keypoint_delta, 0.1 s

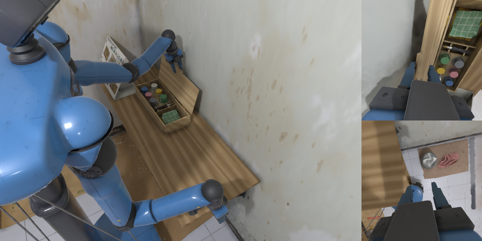R 137 966 435, 17 98 10, 50 0 -86, 50. L -28 831 1277, 20 97 12, -84 23 -48, 36. Base. Camera 1900, -1 71 71, 100 1 0

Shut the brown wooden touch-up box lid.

R500500500 L476501487512498505503496501 B500500500
